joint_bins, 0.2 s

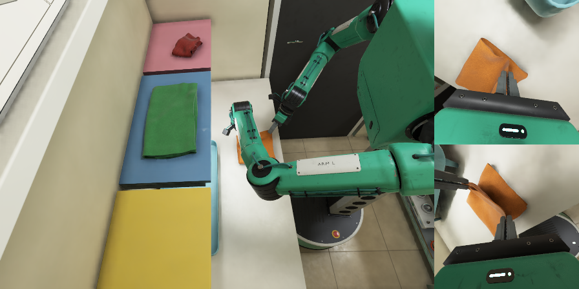R joints 7 46 -57 124 15 -61 93, 382 -140 77, 40 30 -87, -35 -82 -45, 2. L joints 65 2 -102 74 68 -76 115, 524 -81 80, -1 6 -100, 60 -80 -5, 4. Torso joints 821. Base. Camera 505 492 1027, 12 -49 -86, -99 -11 -8

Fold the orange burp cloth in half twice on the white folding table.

124 133 133 123 133 141 132 0 126 116 129 103 142 124 120 0 127 128 128 128
